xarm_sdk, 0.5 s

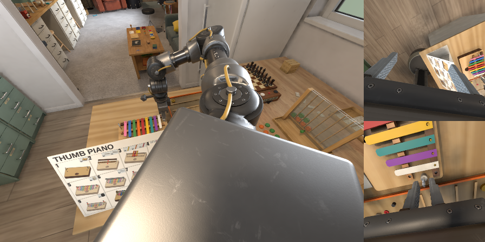R 385 -494 872, 0 0 -100, 62 -78 0, 21. L 624 108 1249, 0 0 -100, 0 -100 0, 110. Head -66 52. Camera 81 -69 1470, 25 -56 -79, -91 -41 0
right.set_servo_cartesian([384.7, -494.4, 872.1, 180.0, -0.3, 38.7])
right.set_gripper_position(161)
left.set_servo_cartesian([624.1, 108.1, 1249.3, -180.0, 0.0, 0.0])
left.set_gripper_position(850)
head.move(-66.1, 51.9)

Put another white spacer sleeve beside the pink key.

right.set_servo_cartesian([384.7, -493.8, 897.7, 180.0, -0.2, 38.6])
left.set_servo_cartesian([624.1, 108.1, 1249.4, -180.0, 0.0, 0.0])
head.move(-65.9, 51.9)
